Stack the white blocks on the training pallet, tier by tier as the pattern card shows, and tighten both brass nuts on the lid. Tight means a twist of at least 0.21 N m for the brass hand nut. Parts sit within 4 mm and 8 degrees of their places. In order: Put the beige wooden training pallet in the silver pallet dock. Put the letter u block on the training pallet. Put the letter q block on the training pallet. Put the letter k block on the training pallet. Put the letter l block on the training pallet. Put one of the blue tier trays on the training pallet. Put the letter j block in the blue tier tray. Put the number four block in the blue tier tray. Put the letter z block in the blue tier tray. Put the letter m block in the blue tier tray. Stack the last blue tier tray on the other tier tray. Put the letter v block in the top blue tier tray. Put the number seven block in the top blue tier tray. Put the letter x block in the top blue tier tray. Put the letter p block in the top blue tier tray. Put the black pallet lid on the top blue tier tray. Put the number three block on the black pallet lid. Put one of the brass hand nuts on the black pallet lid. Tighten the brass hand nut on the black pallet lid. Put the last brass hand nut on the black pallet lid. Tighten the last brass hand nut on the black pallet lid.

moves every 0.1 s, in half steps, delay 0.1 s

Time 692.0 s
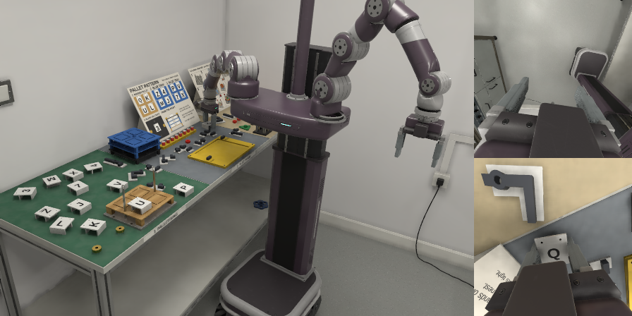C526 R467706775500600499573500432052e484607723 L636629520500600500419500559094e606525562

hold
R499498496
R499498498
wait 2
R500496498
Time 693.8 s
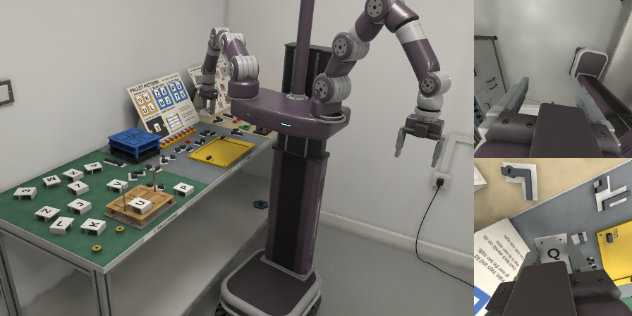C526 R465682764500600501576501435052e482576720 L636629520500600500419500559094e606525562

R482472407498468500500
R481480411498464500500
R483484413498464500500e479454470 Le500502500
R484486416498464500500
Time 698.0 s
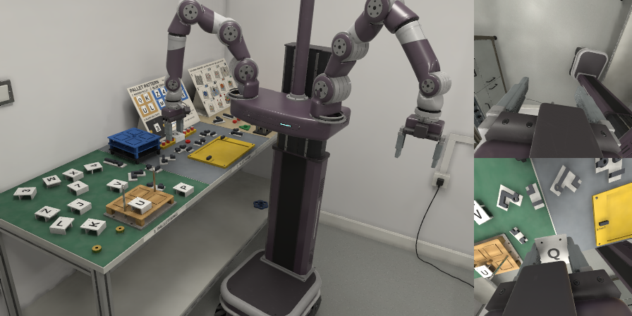C526 R439665634500600500559500581052e455541636 L636629520500600500419500559094e605525561

B531501508
B542501511
B551501513
B558501515
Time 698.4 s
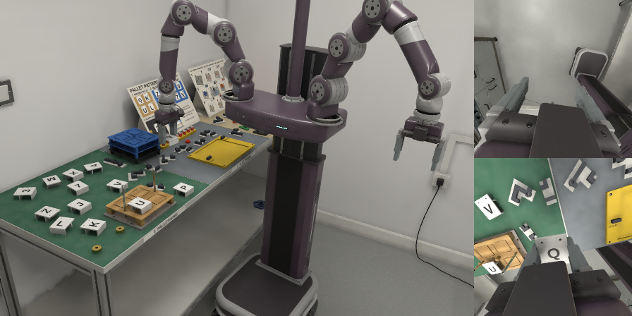C526 R431665619500600499557500582052e445541619 L631629510500600500417500556094e598525548

B563502516
B565502517
B564502517
B561502516
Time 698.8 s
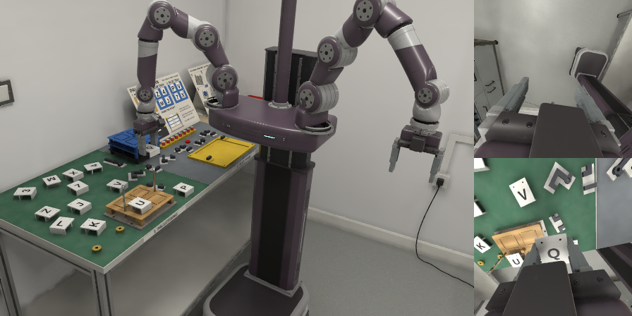C526 R418666594500600500553500585052e434541598 L622629493500600500415500553094e589525533

B557501514
B551501513
B542501511
B532501508
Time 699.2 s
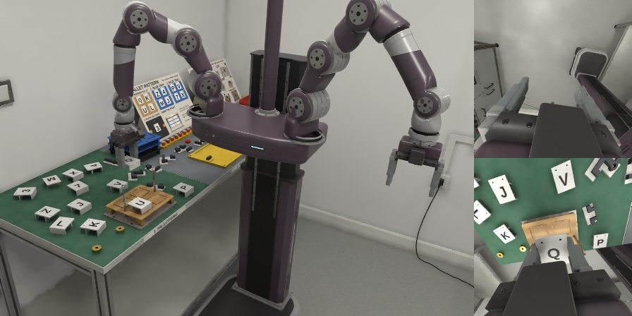C526 R405666564500600500549500587052e420540568 L614629474500600500413500549094e579525511

B520500505
hold
hold
hold
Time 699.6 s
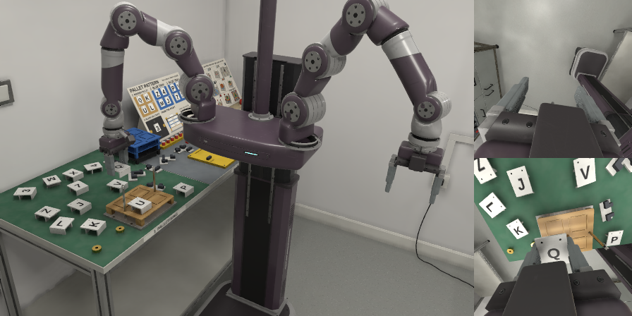C526 R401666557500600500548500588052e418540563 L612629469500600500412500548094e577525507

hold
hold
hold
hold
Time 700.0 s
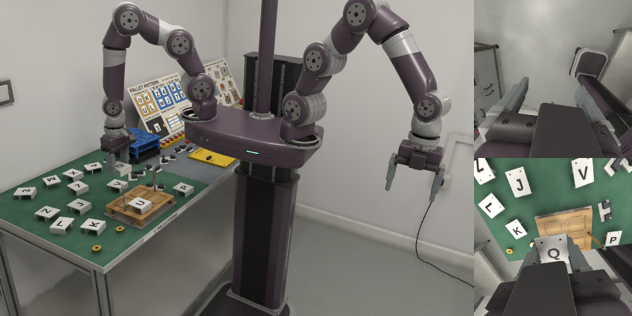C526 R402665557500600500548500588052e418541563 L612629470500600500412500548094e577525507

hold
R501498504
hold
R500500500
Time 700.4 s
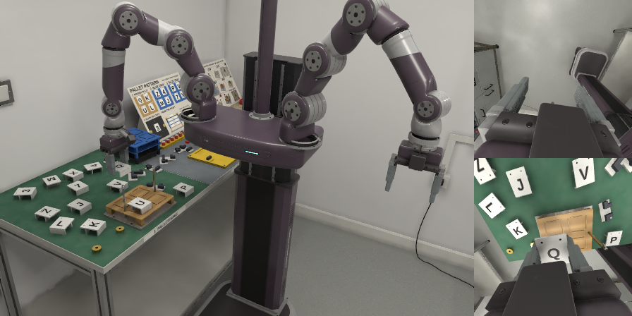C526 R402666557500600500548500588052e418541563 L612629469500600500412500548094e577525507

R500508500
R500516500
R501532502
R501548502
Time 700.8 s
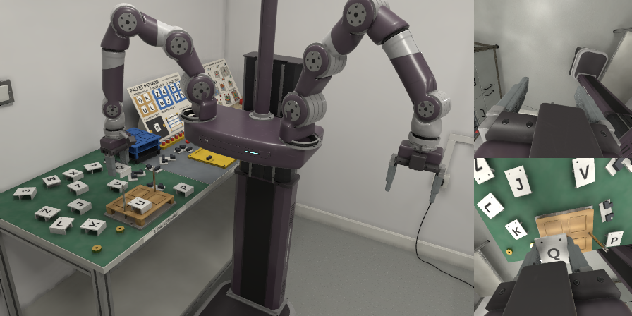C526 R402667557500600500548500588052e416542562 L612629469500600500412500548094e577525507

R500560502
R501568502e483566496 Le500498500
R500564502e498566500 Le500496500
R502556500
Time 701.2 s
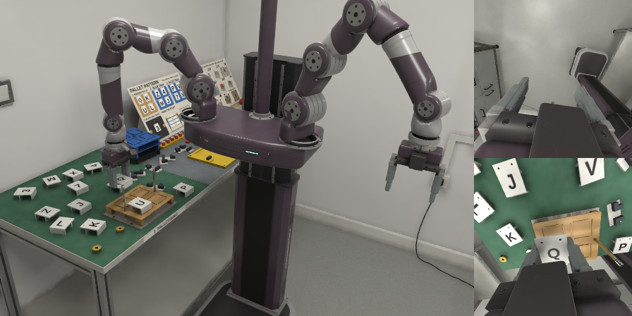C526 R402680557501600500548500588052e410554561 L612629469500600500412500548094e577525507

R502542500
R501534502
R500524502
R500516500
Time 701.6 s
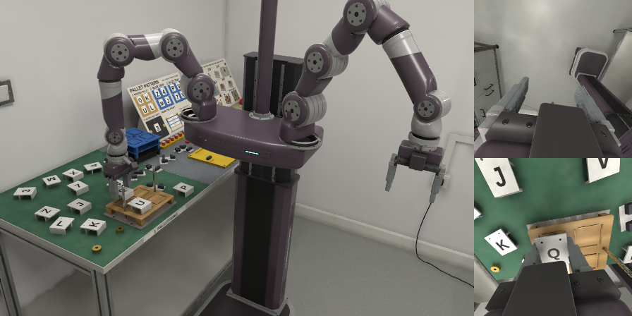C526 R402691558500600500548500588052e410564560 L612629469500600500412500548094e577525507

R500510500
hold
R500502502
hold
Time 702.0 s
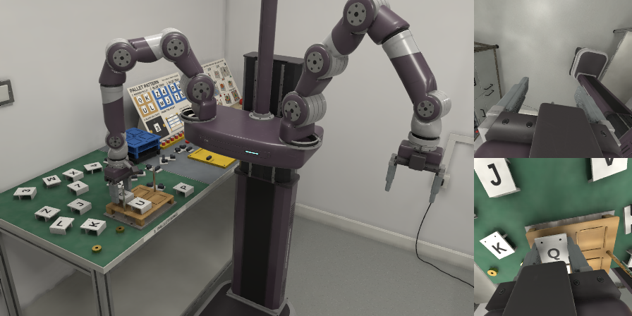C526 R402693557500600500548500588052e411567561 L612629469500600500412500548094e577525507

hold
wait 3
R500500500
R500502500
R500502500
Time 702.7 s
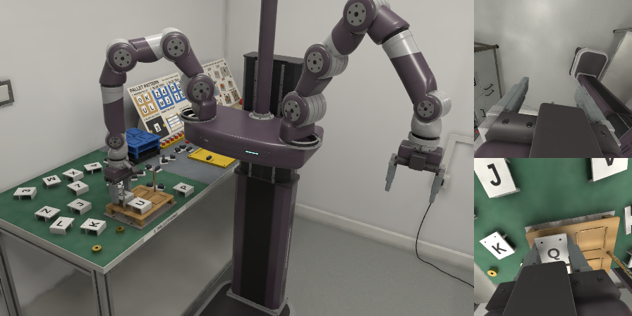C526 R402694557500600500548500588052e412567561 L612629469500600500412500548094e577525507

R500502502
R500502502
R500504500
hold
